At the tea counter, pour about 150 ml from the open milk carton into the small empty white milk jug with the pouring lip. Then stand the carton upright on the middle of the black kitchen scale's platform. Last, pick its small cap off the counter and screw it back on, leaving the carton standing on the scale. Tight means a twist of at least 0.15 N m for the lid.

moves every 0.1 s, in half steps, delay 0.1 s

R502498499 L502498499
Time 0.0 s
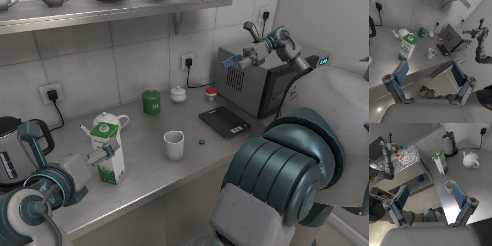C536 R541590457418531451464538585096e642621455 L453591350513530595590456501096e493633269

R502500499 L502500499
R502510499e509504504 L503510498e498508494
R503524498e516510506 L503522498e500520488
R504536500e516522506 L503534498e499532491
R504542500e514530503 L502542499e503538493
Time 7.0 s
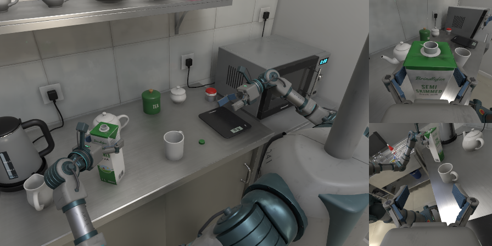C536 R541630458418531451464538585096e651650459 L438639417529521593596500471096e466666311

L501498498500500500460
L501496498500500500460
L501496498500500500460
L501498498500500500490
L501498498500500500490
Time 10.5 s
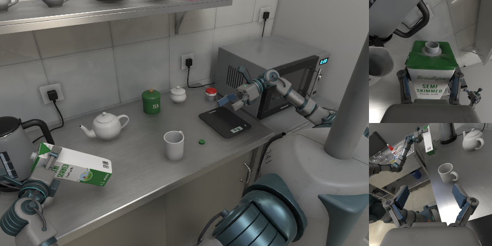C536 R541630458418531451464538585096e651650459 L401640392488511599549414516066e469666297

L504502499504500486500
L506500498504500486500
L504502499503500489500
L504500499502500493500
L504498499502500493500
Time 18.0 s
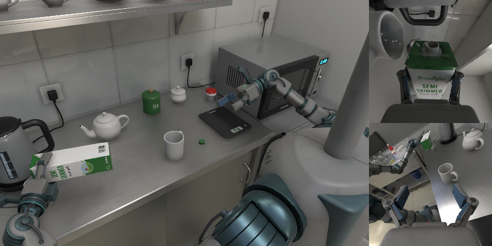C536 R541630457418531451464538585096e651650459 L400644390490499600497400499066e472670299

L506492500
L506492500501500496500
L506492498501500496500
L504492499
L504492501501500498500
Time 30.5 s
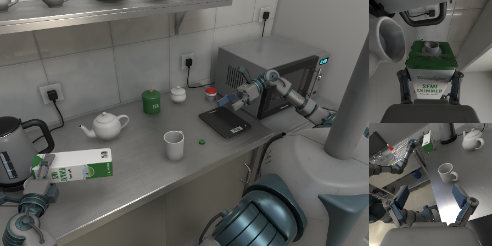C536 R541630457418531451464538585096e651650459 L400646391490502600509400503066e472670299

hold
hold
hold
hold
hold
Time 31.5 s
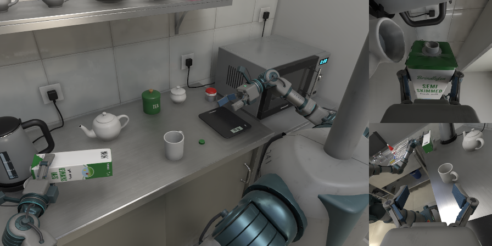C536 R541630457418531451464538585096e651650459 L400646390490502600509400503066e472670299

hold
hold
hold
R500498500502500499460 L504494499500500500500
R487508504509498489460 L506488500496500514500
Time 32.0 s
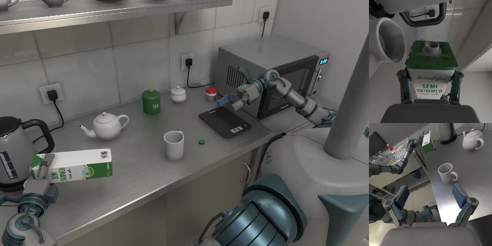C536 R541630458418531451464538585096e651650459 L400646390490502600510401503066e472670299

R474518510517494480460 L508482500492500528500
R469520514522492475500 L508476500491500532500
R467520514522494475500 L508474500491500532500
R468520512522494475500 L510468499491500532500
R470522511523494474500 L513464500491500532500
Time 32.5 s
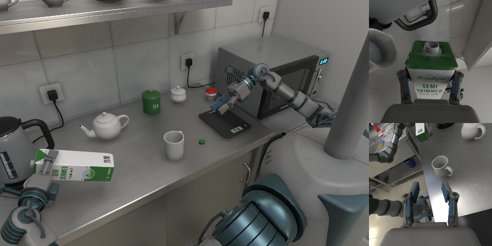C536 R533636461430554454465531589053e637644469 L402641391489508599536407511066e470668296

R471522513523494474500 L516454504491500532500
R472522513523494474500 L522448504491502532500
R476524511521494475500 L531452505491504532500
R482526510522494477500 L538458509493508531500
R486528509524494476500 L541460510495510533500e494494506
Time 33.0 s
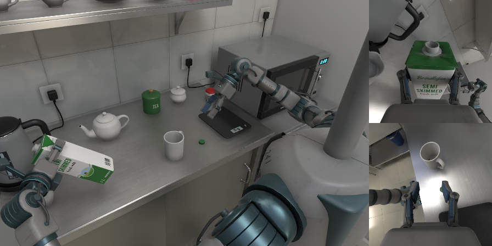C536 R525643464449577463465521591053e620639474 L407630392487514598564425519066e466663293

R487532506523494474500 L546462513497510532500
R489536505522494475500 L548464514495510533500
R495538506522494475500 L550464514495510533500
R499538504522492475500 L550462512495510533500
R502540501522492477500e468482504 L550462512495510533500
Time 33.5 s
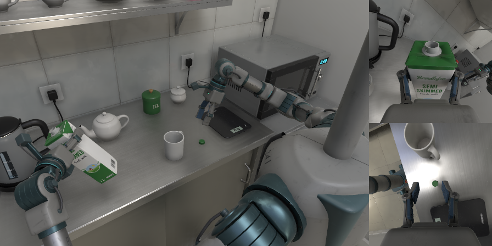C536 R521653466472593478463511592053e608636475 L419621396491515598585450516066e465660293

R505542503524494476500e475474506 L548464513493510533500
R507542502523494474500e470472505 L548464514495510533500
R505540503522492475500e468472504 L548462513495510533500
R505538503520494477500e467476502 L548464514495510533500
R504522501512496486500e479486500 L549466516495510533500
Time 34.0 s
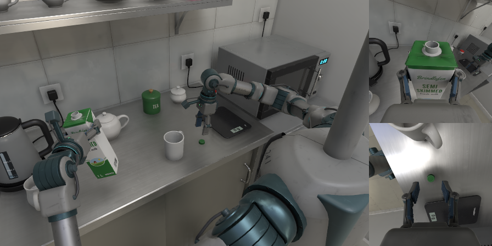C536 R522665467496600496457501590053e601628476 L431612400494518598598481510066e461655294

L553472523494510529500
L564478539497510518500
L576484558500510506500
R504498501 L582490569501510502500
L580494572500510500500
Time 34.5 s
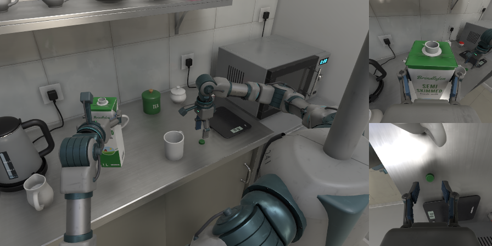C536 R522667467500600500456500590053e600628476 L447607411499521598600499501066e457653305

L580496572500508500500
L580494572500508500500e508510588
L580494572500510500500
L575496567500510500500
L548496540
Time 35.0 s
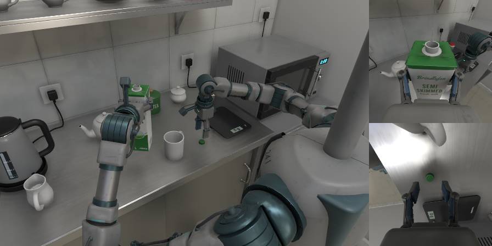C536 R522668467500600500456500590053e600628476 L468607431507521597600499493066e459654326

L518496511
hold
hold
hold
hold
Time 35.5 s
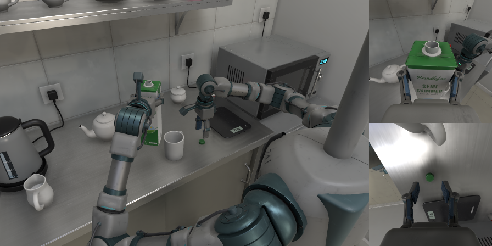C536 R522668467500600500456500590053e600628476 L472607435509521597600499491066e460654328

R501496498 L499498498
R503496495 L499498496
hold
hold
hold
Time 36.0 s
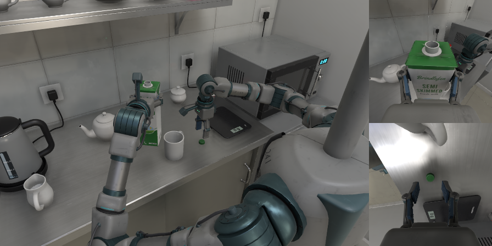C536 R522667466500600500456500590053e600628476 L471607435509521597600499491066e460655328

R504520501
R509542501
R508546500
R504534499
R502528499
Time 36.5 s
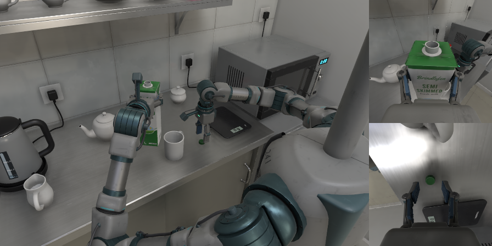C536 R523676467500600500456500590053e602632476 L471608435509521597600499491066e460655328

R502524499
R501516498
hold
R501496498
hold
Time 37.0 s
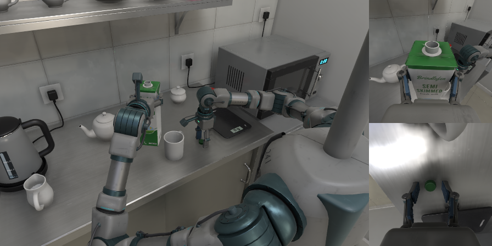C536 R523681467500600500456500590053e603633475 L471607435509521597600499491066e460655328

hold
hold
hold
hold
hold
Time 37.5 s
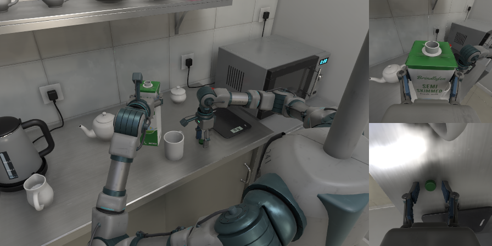C536 R523680467500600500456500590053e603633475 L471607435509521597600499491066e460655328

R501496498500500500460
R501496498500500500460
R501496498500500500460
R502496499500500500460
hold
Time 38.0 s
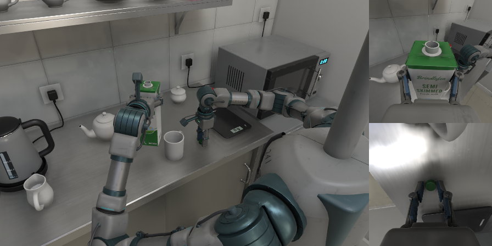C536 R523680467500600500456500590026e603633475 L471607434509521597600499491066e460655328

hold
hold
hold
R502454499502484499500
R504410501502470499500
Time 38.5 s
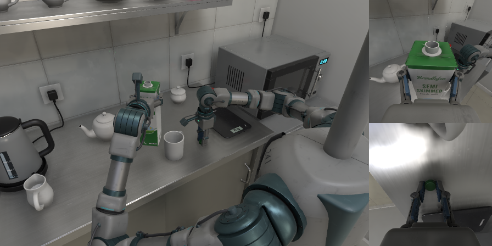C536 R524680467500600500455501589026e603632476 L471608435509521597600499491066e460655328

R512394507500464500500e502438514
R522400518500464500500e513428515
R533406532500464500500e525422513
R539412538499462498500e530432510 L507496504
R543414543499462498500e531436505 L535496531501504502500
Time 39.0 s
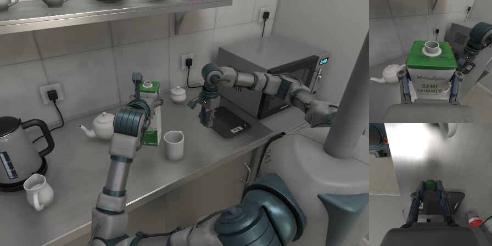C536 R528653472499600501428499569026e608613479 L471607435509521597600499491066e460655328

R546416547499464498500e534434502 L566496559500506500500
R546416549500464500500 L583494573500508500500
R546416549500464500500e532438494 L584496575500508500500
R546414547500464500500e527430492 L583496573500510500500
R545414545502464499500e526430488 L582496569500510500500
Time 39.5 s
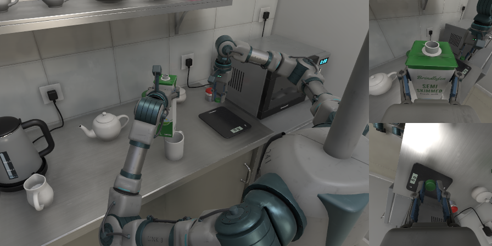C536 R539634484499600500410500543026e617600479 L487608450514521597599500486066e465654344

R545418545501464498500e521444487 L580496570500508500500
R544420547501462498500e514444485 L580494570500508500500
R544428554502462499500e512446484 L578500570500510500500
R546434561502464499500e508454485 L577508568500510500500
R550442568502464499500e502460487 L577516566500508500500
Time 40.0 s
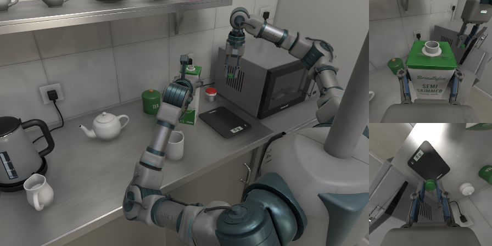C536 R552611500499600499400499506026e624581474 L510608473523521595597500476066e479650367

R548452569504460499500e495466489 L577524566500508500500
R530472543504450499500e490482495 L577528566500508500500
R508490512504438499500 L575528567500508500500
R499498496503432497500 L572528566500508500500
R498496492501436498500 L574528565500508500500e546470542
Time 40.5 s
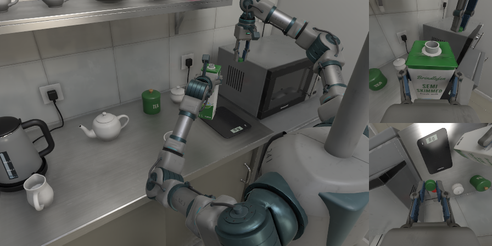C536 R560604513499600500408499460026e624577473 L531616492531521593595500469066e493648379

R498496494502462499500 L576528563500510500500e538454543
R498496494500488500500 L570530558500508500500e531446541
R498496494500498500500 L551536543500506500500e530462530
L531542526e528488517
L513540509e521504506
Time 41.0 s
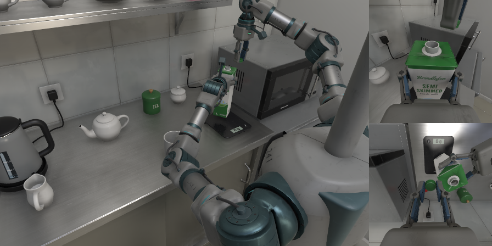C536 R560604513500600500421500439026e624577473 L547625508537521591593500462066e500640387

L503534497
R501496496 L500524494
L500518494
hold
hold
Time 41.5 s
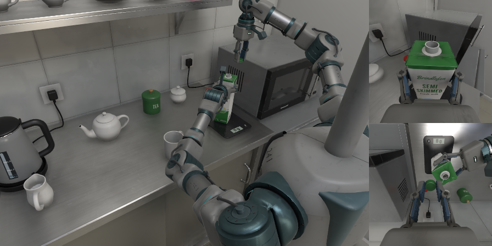C536 R560604513500600500421500439026e624577473 L549635510537521590593500462066e503643386

L501496496
hold
hold
hold
R500496494 L500496494
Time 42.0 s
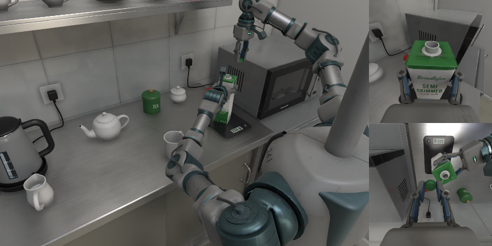C536 R560604513500600500421500439026e624577473 L549635510537521590592500462066e503643386

hold
R498496494
hold
hold
R501496496
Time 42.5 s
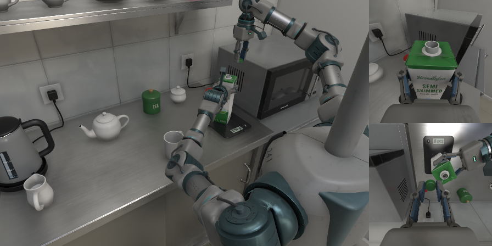C536 R559604512500600500421500439026e624577473 L548635509537521590593500462066e503643386

L502496493500500500522
L501494496
L501494496
hold
L501510496
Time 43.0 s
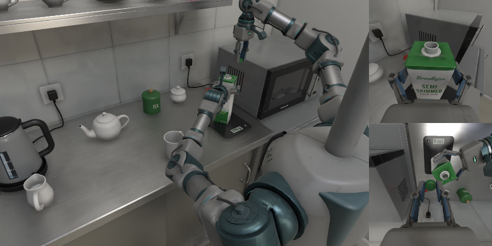C536 R560604512500600500421500439026e624577473 L549634509537521590593500462088e503643386

L501536496
R491502492500498500500 L501554496
R478510488500496500500 L501560496
R466514485500494500500 L498546494
R464516484500494500500 L498520494
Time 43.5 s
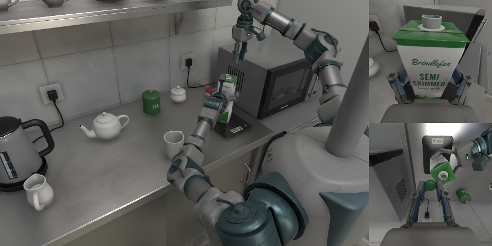C536 R557605511500600500422500438026e622578473 L549647509537521590593500462088e504648384

R464516484500494500500
R466514483501492502500
R475510487
R488504493
R497498497
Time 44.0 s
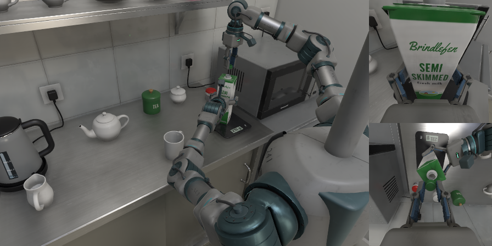C536 R548610508499600500425499434026e617579474 L548648509537521590592500462088e504648384

hold
hold
L501496496500500500460
L501496496500500500460
L501496496500500500460
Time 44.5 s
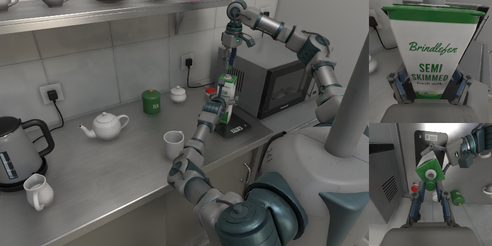C536 R548610508499600499425499434026e617579474 L549648509537521590592500462083e504648384

L501496496500500500460
L501496496500500500490
L501496496500500500490
L501496496500500500490
hold
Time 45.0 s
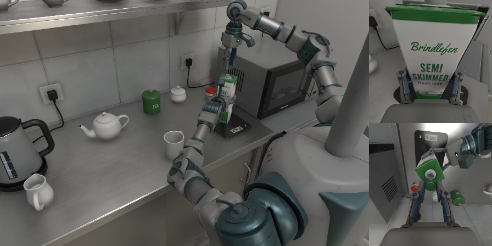C536 R548610508499600499425499434026e617579474 L548648509537521590592499462066e504648384

hold
hold
hold
hold
R502510493
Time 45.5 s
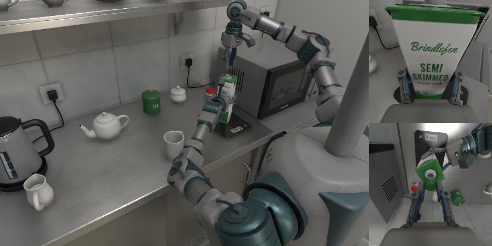C536 R548610508499600499425499434026e617579474 L548648509537521590592499462066e504648384

R503522491
R503524491
R501520491
R502516493
R501512496
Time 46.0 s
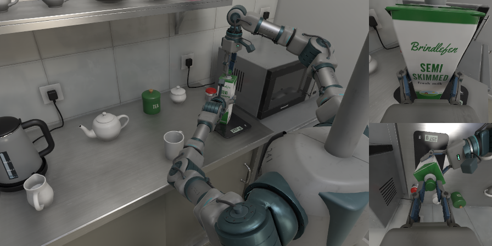C536 R549616507499600500425499434026e620582475 L548648509537521590592499462066e504648384

hold
hold
hold
R501496496
R501498496
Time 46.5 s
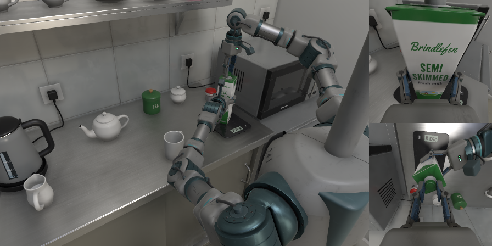C536 R549617507499600499425499434026e620582475 L548648509537521590592499462066e504648384

R501502496
R501506496
R501508496
R501506496
R499504496502500499500
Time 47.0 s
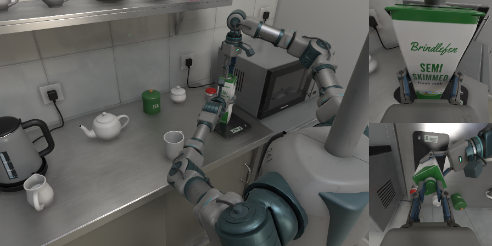C536 R549619507499600499425499434026e621583475 L548648509537521590592500462066e504648384

R499504498
hold
hold
R499496498
R499490498
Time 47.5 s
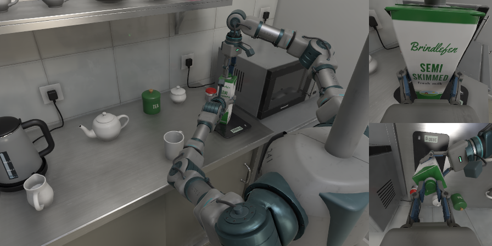C536 R549619507499600499425499434026e621583475 L548648509537521590592500462066e504648384

hold
R501490496
Re499490496
hold
L500496494
